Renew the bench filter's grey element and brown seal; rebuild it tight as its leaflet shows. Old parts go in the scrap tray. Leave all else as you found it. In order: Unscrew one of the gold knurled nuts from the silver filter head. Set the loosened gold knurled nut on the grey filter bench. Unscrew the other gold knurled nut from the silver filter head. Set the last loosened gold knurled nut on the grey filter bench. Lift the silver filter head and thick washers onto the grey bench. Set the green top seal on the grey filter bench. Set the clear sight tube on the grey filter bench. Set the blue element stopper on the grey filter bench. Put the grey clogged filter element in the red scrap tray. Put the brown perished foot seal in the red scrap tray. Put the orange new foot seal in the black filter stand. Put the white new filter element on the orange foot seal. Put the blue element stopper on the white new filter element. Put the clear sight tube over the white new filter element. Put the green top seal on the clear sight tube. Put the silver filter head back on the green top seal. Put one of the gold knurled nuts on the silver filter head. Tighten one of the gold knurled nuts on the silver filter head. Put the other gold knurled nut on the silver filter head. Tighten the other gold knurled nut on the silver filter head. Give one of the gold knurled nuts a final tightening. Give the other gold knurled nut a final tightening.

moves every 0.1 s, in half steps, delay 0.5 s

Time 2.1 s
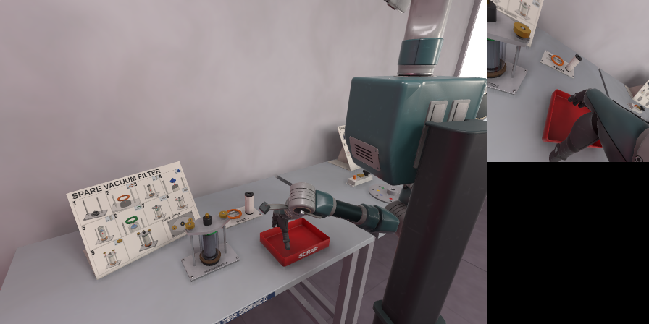C521 R530635428500600501479499598096t515488623i521606624m504606625r487607622l472604602e617608407

hold
Rm500498500
Ri498500500m500481499r500489501l500498501
Ri496500500m500456485r500458494l502476507
Ri495500500m502444462r502436467l506446496
Rm502457456r503448447l507438468
Ri498500500m502481468r502476454l504461454
Rm501495486r501496475l502487462
Rm500499493r500500493l500501484
Ri499499500m500500495r500500497l501500495
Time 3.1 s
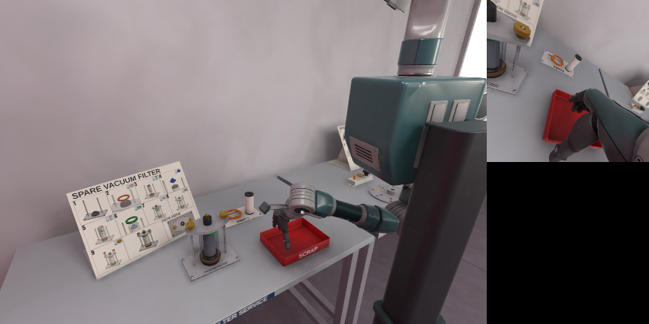C521 R530635428500600501479499598087t515488623i518605624m504574618r487579621l473591608e617608407

R494496508503500503500t500506501i499494501l501500497
R487492518507502510500t500511501i500489501r500500499e500502521
R476486534511502518500t500512501i500486501l500500499e499502546
R467480545513502525500t500513500i500487500e500502552
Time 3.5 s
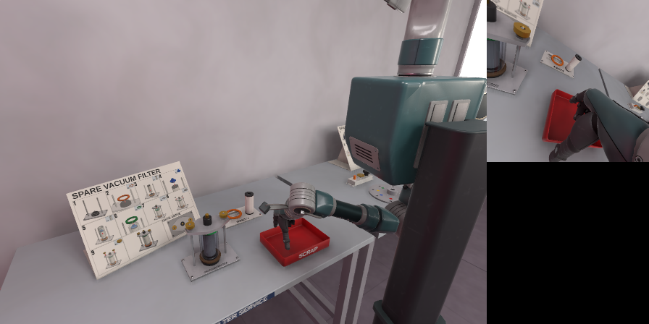C521 R530635428500600501479499598071t515488623i516605624m506543579r490540569l478539563e617608407

R461472553517500530500t500513500i500487500e503500547
R459466553518500532500t500513500i500488500e503498560
R459462551518498534500t500503500i500498500e500494566
R456458550517496537500t500517499i501485499m500500498r500500498l500500499e503494555
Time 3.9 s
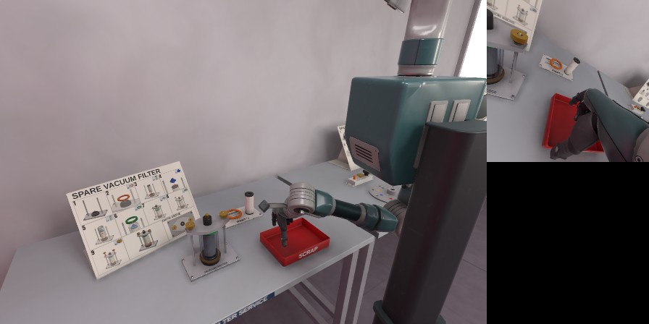C521 R528634430495600504480495598059t515496624i515596625m506544574r490540566l479539560e617608408

R457454548514494535500t500501500i500497500m501500500r500500499l501500500e506494542
R458452543514492535500t500503500i500497500m500500501e505494538
R459448539514490535500t500507499i500493499m500500501e506494542
R462446534514488535500t500501500i500501500r500500501e503486562
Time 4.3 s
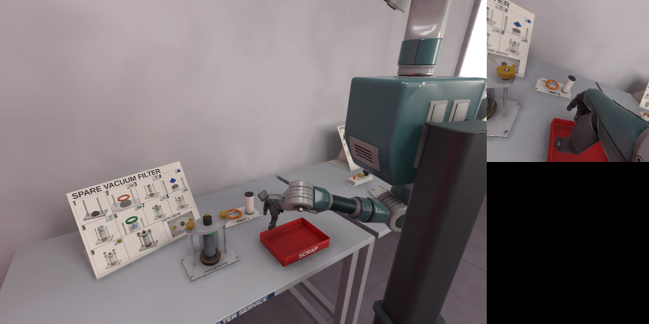C521 R519627442473595516483479596036t515511624i515580625m506544574r490540566l479539560e617608420

R463444529512486536500e503480570
R464442527510482535500
R465442523509480533500
R467440516509478531500
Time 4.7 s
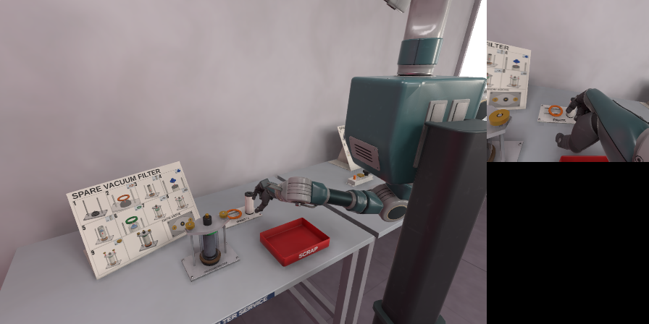C521 R509617453449583524485464592029t515515624i515576625m506544574r490540565l479539559e617607430

R470440511506476529500e506476557
R473440508506472527500e504466574
R476442503505470526500e507466567
R479446498504468522500e508472550
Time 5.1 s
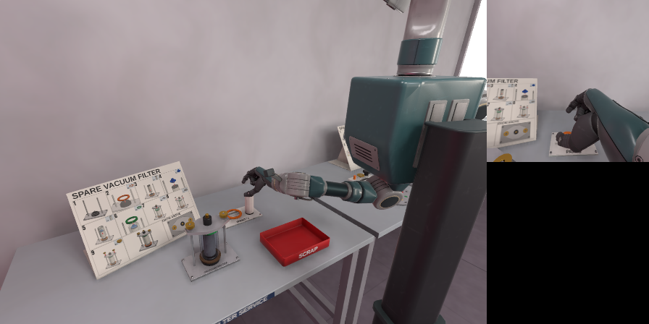C521 R500604459428565523485453587027t515517624i515576625m506544574r490540566l479539560e618604443

R483448492503466518500
R487450489502464514500
R492454488501462510500
R497458488500462506500
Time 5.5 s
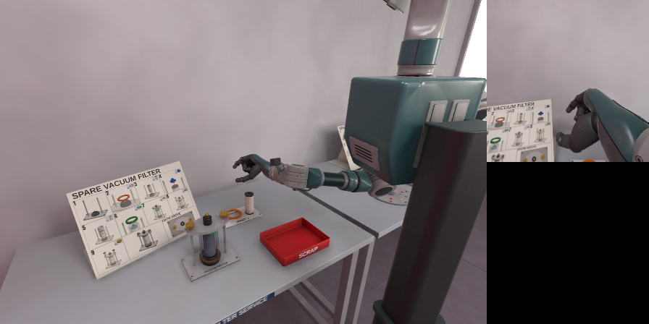C521 R493591461413548511480445581028t515517624i515576625m506544574r490540566l479539560e619599454

R501464487498462501500
R506470486499462496500
R511474487497462490500e508404579
R515480487498464486500e505382584
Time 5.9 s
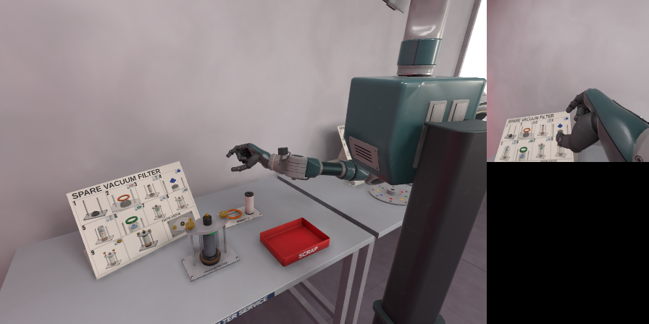C521 R489580459408537488467441573028t515517624i515576625m506544574r490540566l479539560e620592465

R521484492498466480500e503368576
R524490497497470476500e504364563
R530492502498474471500e500358550
R533494505499476469500e500360535
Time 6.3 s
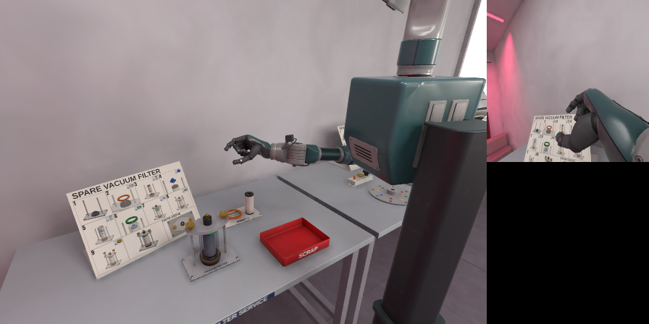C521 R490573456415537463448442562028t515517624i515576625m506544574r490540566l479539560e622581477

R536494510498480465500
R538496518500486463500
R542494521502490462500
R543492525502494462500e501378489
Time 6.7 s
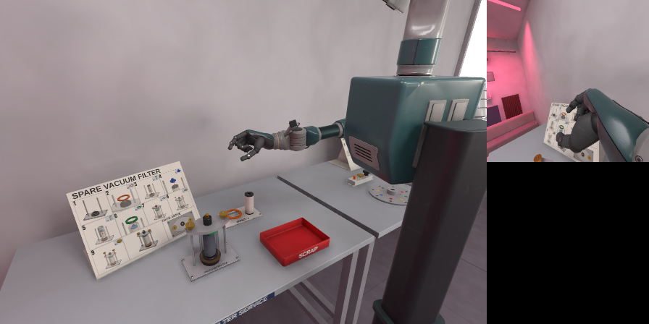C521 R495570454432547444427453549028t515517624i515576625m506544574r490540566l479539560e623555493

R544490529502500462500e503390482
R546490530504502462500e506400477
R547486532505506461500e507408473
R548484536505510461500e508418471
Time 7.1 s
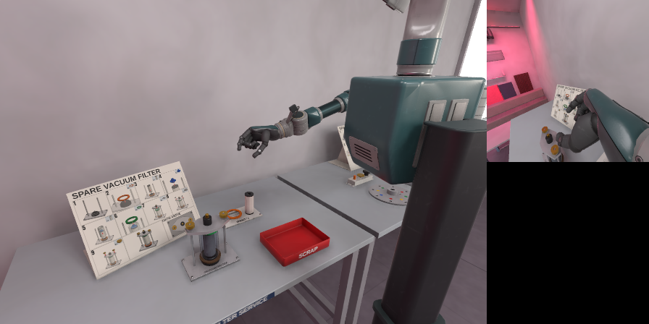C521 R504570457454561436412474539028t515517624i515576625m506544574r490540566l479539560e624526498

R548482538506514463500e510426470
R548478538505516465500e512436469
R548474538507518467500e516444470
R548472538507520467500e519450472
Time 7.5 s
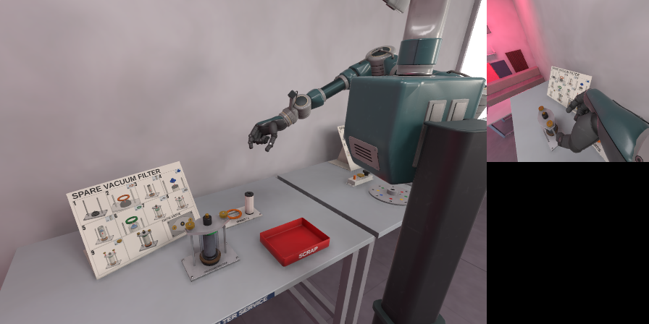C521 R515568464472572437408499539028t515517624i515576625m506544574r490540566l479539560e624502495

R548470538508522469500e519456474
R548466538508524471500e523462477
R548464538511526474500e525468478
R548462536512526476500e527474480
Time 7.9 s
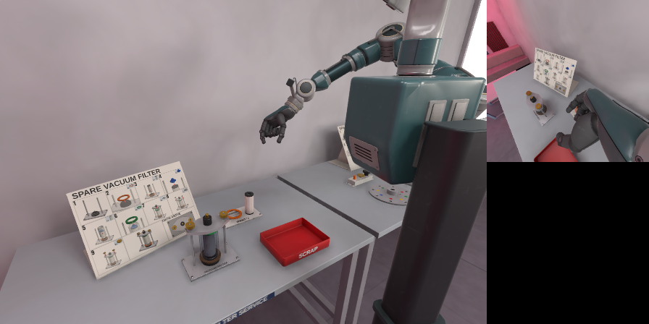C521 R527564473486580442416521549028t515517624i515576625m506544574r490540566l479539560e627485488

R549460532512528476500e528478482
R549456532512530478500e526476480
R548454530513530480500
R548452528513530482500
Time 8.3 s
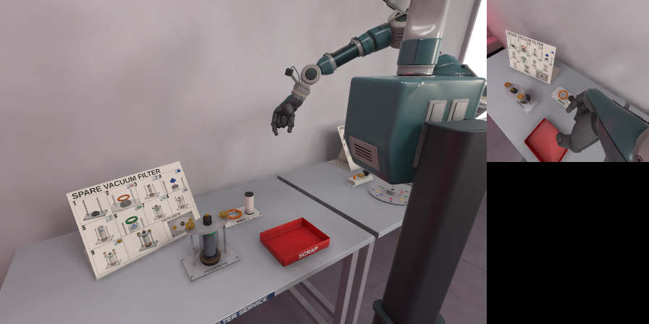C521 R538558482494585448432535565028t515517624i515576625m506544574r490540566l479539560e632475482

R546450524514530484500
R548450522514532484500
R550448521515534485500
R547446520515532487500e521480473
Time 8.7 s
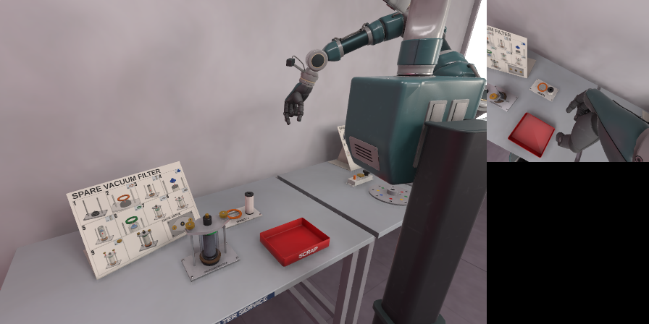C521 R549549490498590457454538580028t515517624i515576625m506544574r490540566l479539560e638469477

R549446517516532489500e530496489
R548446515516534489500e534500494
R549444511516534491500e531500493
R548442507519534493500e528498490
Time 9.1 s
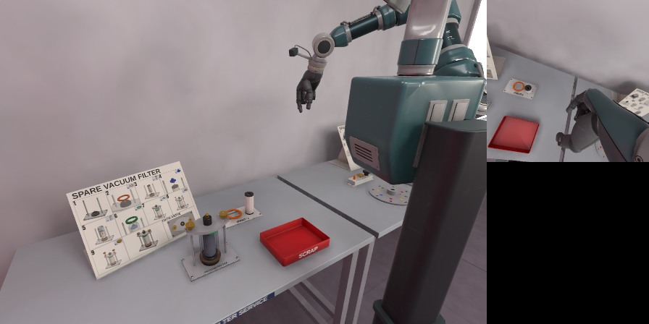C521 R560538496500594466479533592028t515517624i515576625m506544574r490540566l479539560e641460468

R547442505519532493500e527496486
R547442503517532495500e525494485
R544446500517530495500e523496485
R539452497515526496500e520500490
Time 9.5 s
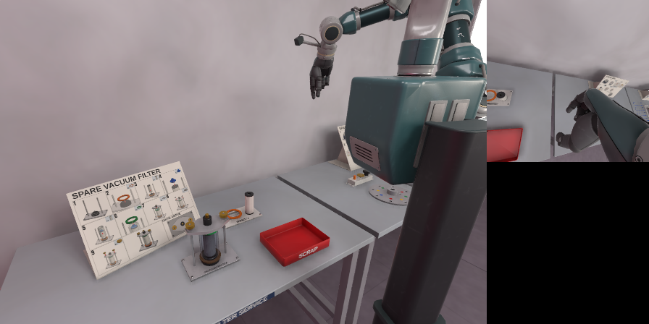C521 R571527501500597477505523597028t515517624i515576625m506544574r490540566l479539560e648457463

R530464497512522497500e514500492
R522472496510516499500e509496489
R512482497506510498500
R503492495
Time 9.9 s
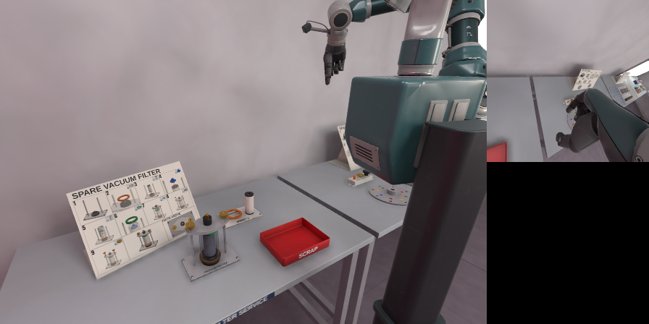C521 R582514503499600491529509595028t515517624i515576625m506544574r490540566l479539560e654456460

hold
hold
hold
hold
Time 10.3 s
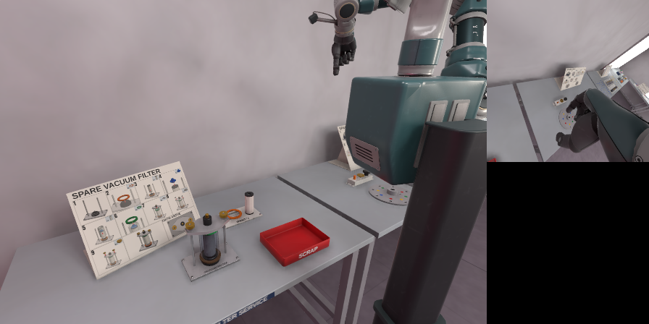C521 R589507503499600500543501590028t515517624i515576625m506544574r490540566l479539560e657455457

hold
R496498493
hold
hold
hold
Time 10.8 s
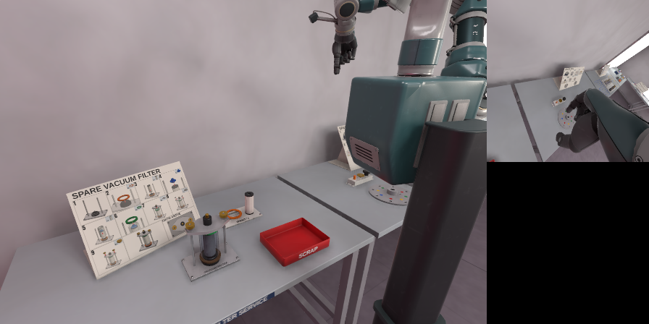C521 R589507503500600499544500590028t515517624i515576625m506544574r490540566l479539560e657455457

hold
B499503501
B497509505
B493519511
B489529516
B486539521
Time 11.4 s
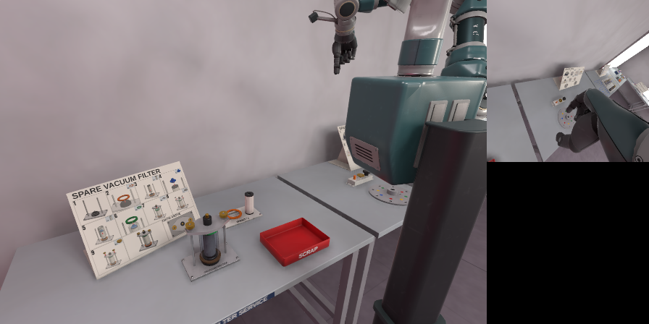C521 R589507503500600500544500590028t515517624i515576625m506544574r490540566l479539560e657455456

B483546525
B480552528
B478556531
B477560533
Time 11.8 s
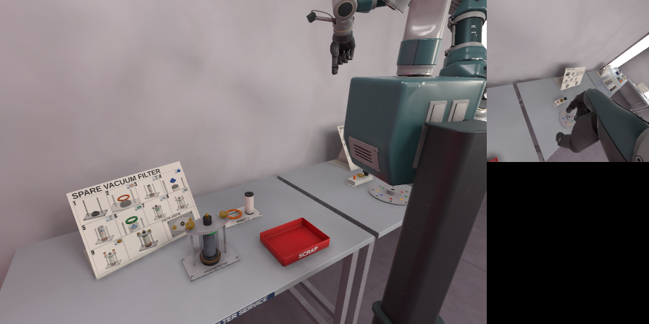C521 R585507501500600499543501591028t515517624i515576625m506544574r490540566l479539560e653455455

B476562534
B476563534
B476562534
B477560533
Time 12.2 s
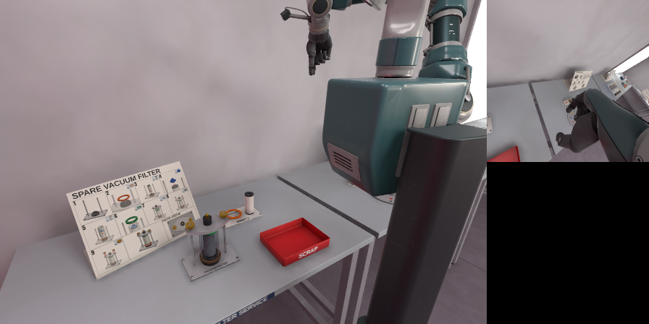C521 R558507488500600499536500593028t515517624i515576625m506544574r490540566l479539560e631455448

B479556531
B481550528
B484544524
B486536520
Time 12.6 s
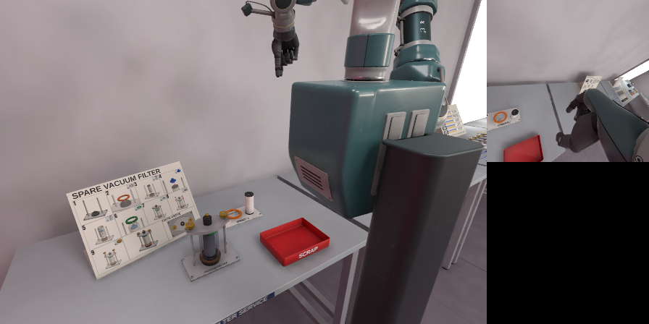C521 R526507468500600499527500596028t515517624i515576625m506544574r490540566l479539560e602455435

B490528516
B493519511
B497509505
hold
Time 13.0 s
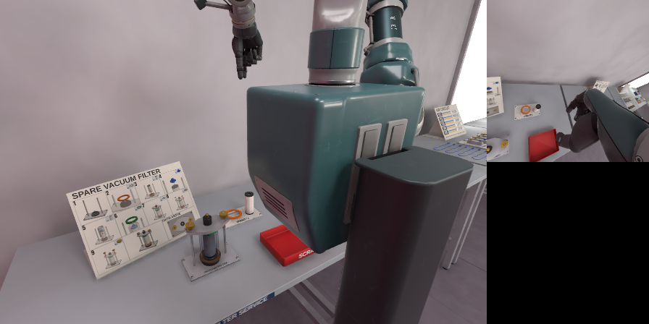C521 R497506446500600500517500598028t515517624i515576625m506544574r490540566l479539560e577455421

hold
hold
hold
hold
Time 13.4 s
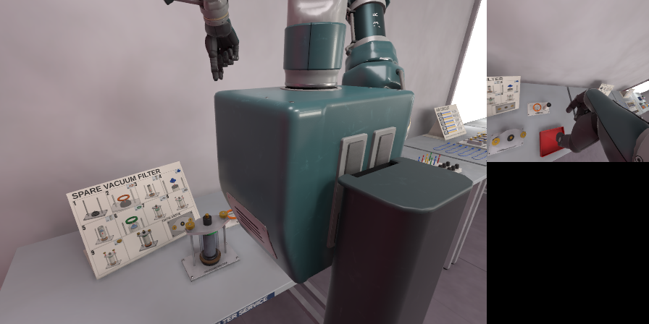C521 R483506433500600500513500599028t515517624i515576625m506544574r490540566l479539560e564455412

hold
hold
hold
hold
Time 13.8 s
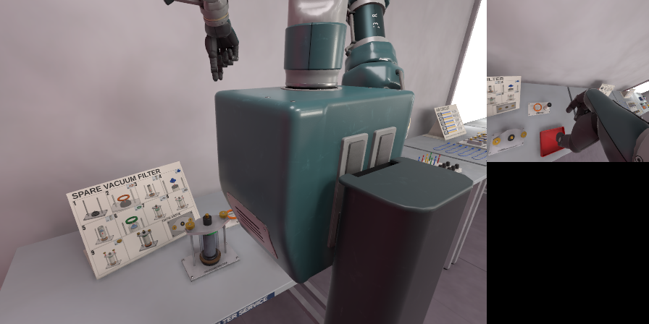C521 R484507435500600499512501599028t515517624i515576625m506544574r490540566l479539560e564455412

R499502496
R498506494e498508501
R498514494e500518500
R498522494e500526500
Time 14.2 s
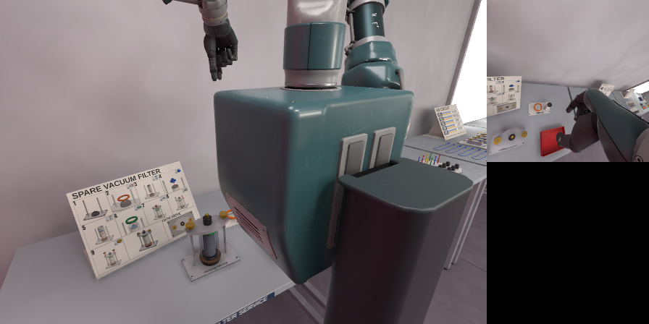C521 R483506433500600500512500599028t515517624i515576625m506544574r490540566l479539560e563455412

R499530496e501532502
R499536496e501538502
R499542496e501542502
R499548496e501544504
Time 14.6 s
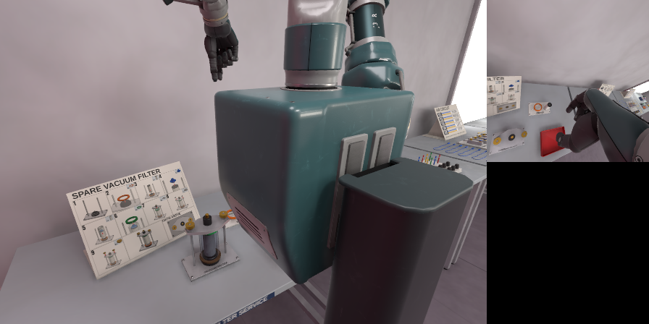C521 R483507434500600499512500599028t515517624i515576625m506544574r490540566l479539560e563456412

R499550496e499544504
R499546496e501544504
R499540496e501544502
R499542496e501544502
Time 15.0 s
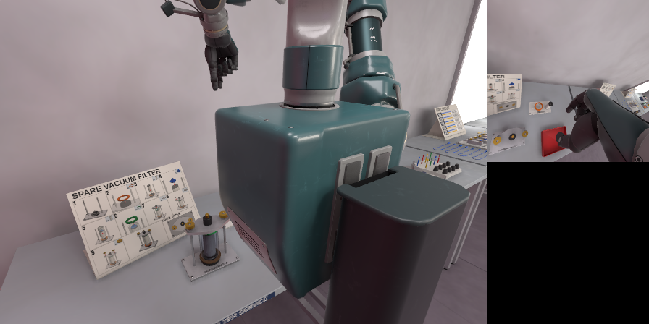C521 R483514434500600500512500599028t515517624i515576625m506544574r490540566l479539560e563462412

R499544496e501544502
R499544496e501544502
R499540496e500542500
R499540496e501542502
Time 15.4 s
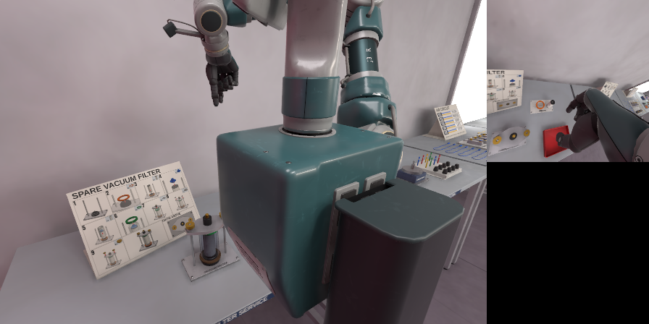C521 R483524434500600500512500599028t515517624i515576625m506544574r490540566l479539560e563471412

R499538496e501542502
R499538496e501542502
R499538496e502542499
R499542496e500544500
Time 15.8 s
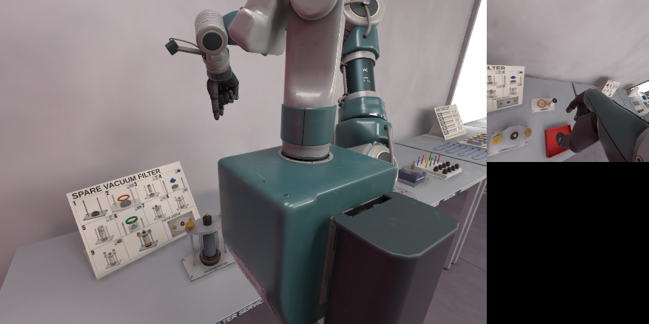C521 R483533434500600500512500599028t515517624i515576625m506544574r490540566l479539560e563480412

R499542496e501544502
R499540496e501542502
R499538496e502542501
R501542496e501544502
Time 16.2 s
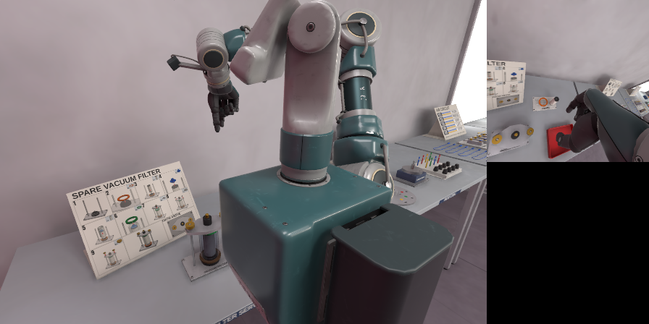C521 R483542434500600500512500599028t515517624i515576625m506544574r490540566l479539560e563489412

R501542496e501544502
R499540496e500542500
R499542496e500542500
R499540496e501542502
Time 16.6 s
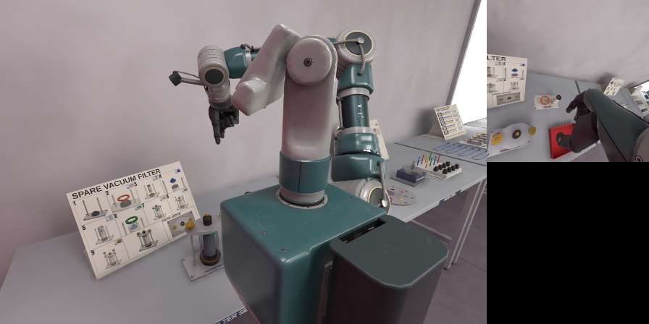C521 R483551434500600500512500599028t515517624i515576625m506544574r490540566l479539560e563498412

R499542498e501542502
R499538498e501542502
R499540496e501542502
R499540496e501542502
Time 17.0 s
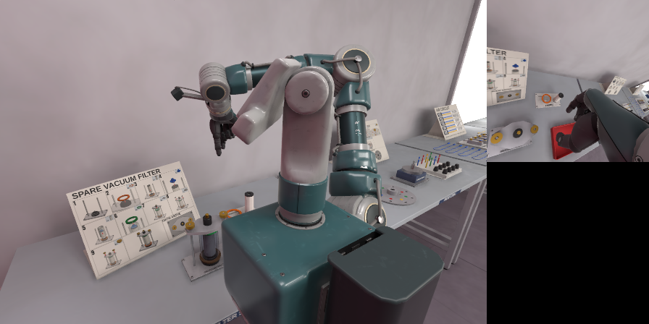C521 R483560433500600500512500599028t515517624i515576625m506544574r490540566l479539560e563507412

R499540496e500542500
R499540496e500542500
R499542496e501542502
R499540496e501542502
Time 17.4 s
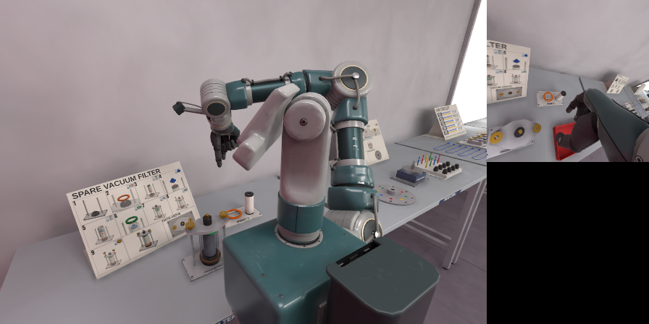C521 R483569434500600500512500599028t515517624i515576625m506544574r490540566l479539560e563516412

R499540498e501542502
R499538498e500542500
R499538496e500542500
R499536496e500542500
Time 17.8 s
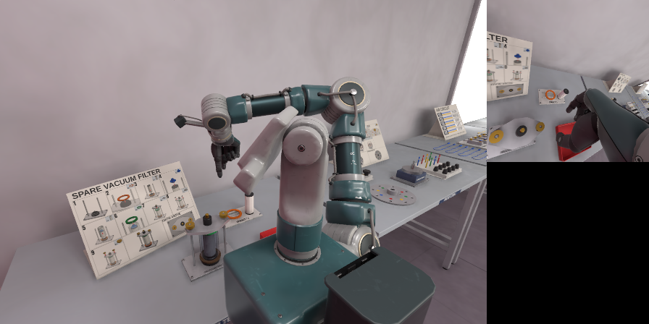C521 R483578433500600500512500599028t515517624i515576625m506544574r490540566l479539560e563525412

R499532496e502540499
R499524496e501534498
R499516496e502522499
R499508496
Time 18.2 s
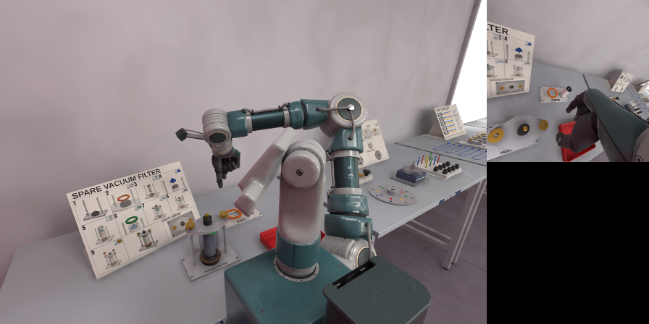C521 R483586434500600499512500599028t515517624i515576625m506544574r490540566l479539560e563533412

hold
hold
hold
R501494498500504500500
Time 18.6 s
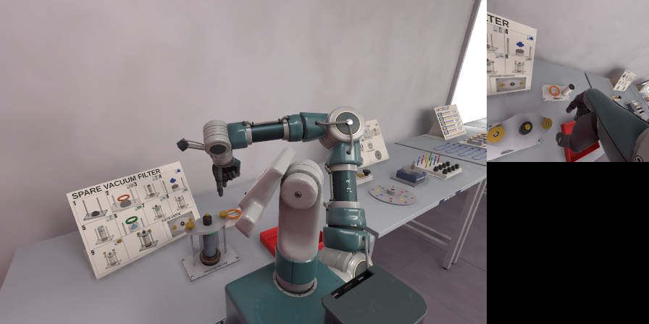C521 R483593433500600499512501599028t515517624i515576625m506544574r490540566l479539560e563542412

R499492498500510500500
R497512497500516500500
R495538497500520500500
R496554501502526499500
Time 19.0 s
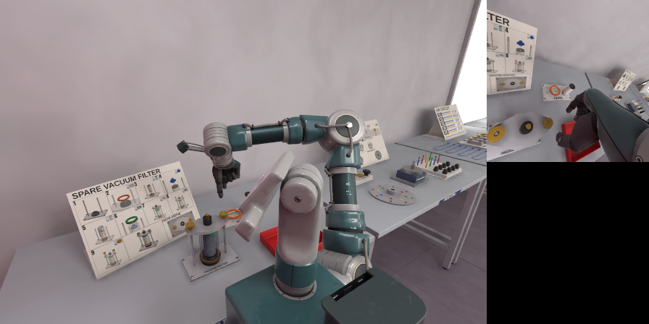C521 R483594433500600500512500599028t515517624i515576625m506544574r490540566l479539560e563543412

R496560507502532499500
R498564509500534500500e460506505
R500564506500530500500
R501558502500520500500
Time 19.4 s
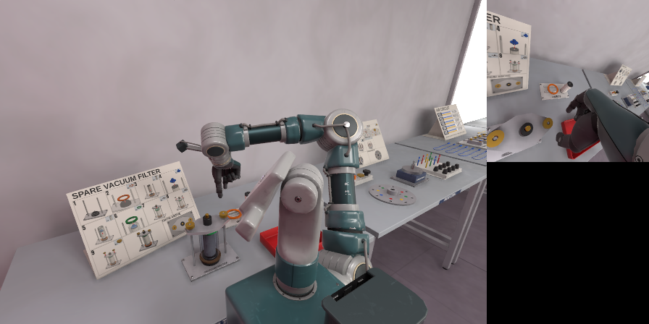C521 R483596433500600499521501598028t515517624i515576625m506544574r490540566l479539560e561542411

R500550500500510500500
R501536498
R501524496
R499512496
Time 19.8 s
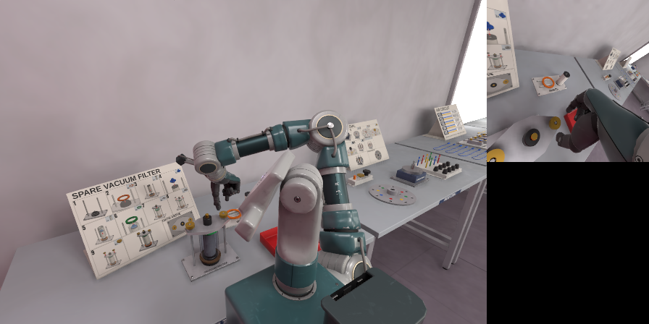C521 R482609436500600500542500591028t515517624i515576625m506544574r490540566l479539560e554543413

hold
R499500498
hold
hold
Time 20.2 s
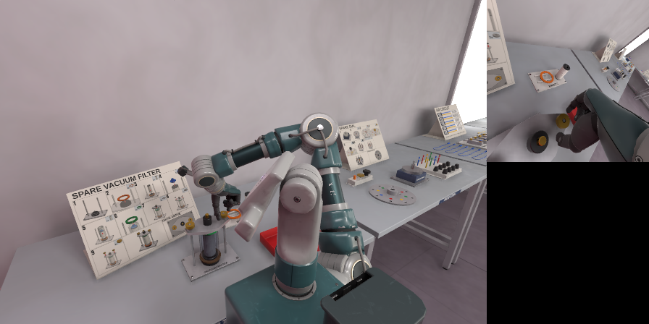C521 R483618436500600500549500587028t515517624i515576625m506544574r490540566l479539560e550545415

hold
R497498497t500503500i500498500
R496496495t500505500i500496500
Ri500496500
Rt500504500i500496500
Rt500504500i500496500
Rt500504500i500496500
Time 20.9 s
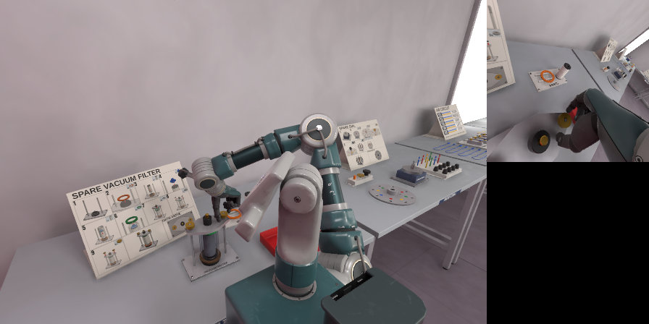C521 R483619436500600500548500588028t515517624i515576625m506544574r490540566l479539560e549546415

Rt500504500i500496500
Rt500504500i500501500
Rt500504500
Rt500504500
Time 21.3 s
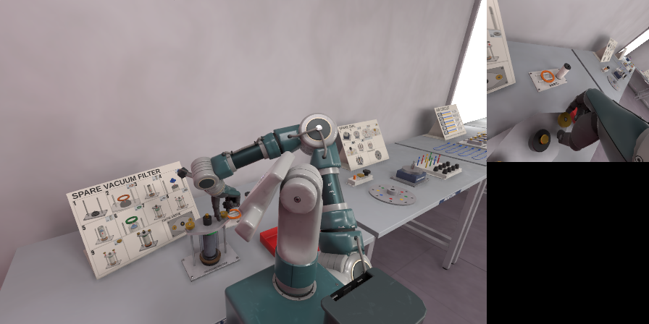C521 R482619436500600500548500588020t515522624i516572625m506544574r490540566l479539560e549546415

Rt500504500
Rt500508498i500491498r500500499
Rt502525491i503474492m500500497r500500497l500500498
Rt503528489i504471490
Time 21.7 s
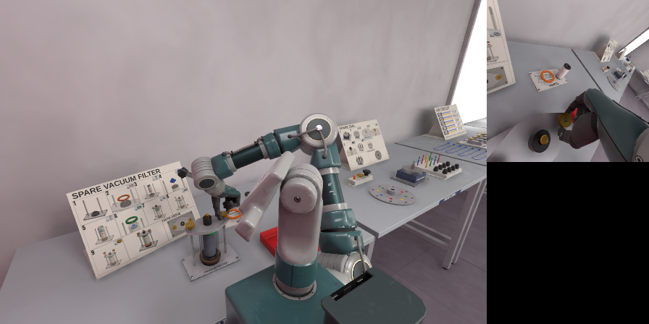C521 R482619436500600500548500588015t515527624i516571625m506544574r490540566l479539560e549545415

Rt503525490i504475492m500500497r500500497l501500497
R498498499t504529488i505472490m500500497r500500497l501501497
Rt504534484i505467486m500500497r500500497
Rt505539481i504462482m500500497r500500497l500500498
Rt507545474i503456475m500500497r500500497l500500498
Rt509549469i508453471m500500497l500500498
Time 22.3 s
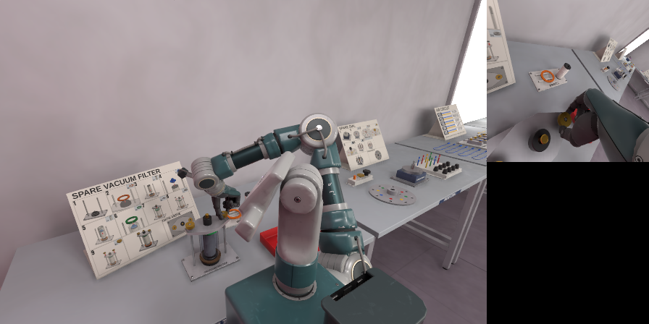C521 R482619436500600500548500588010t515531624i516568625m506544572r490540564l479539558e549546415

Rt509549468i509452470m500500497r500501497l500501498
Rm500500497l500501498
hold
R501498502500494500500t510546470i510450470m500501498r500501499l500501499
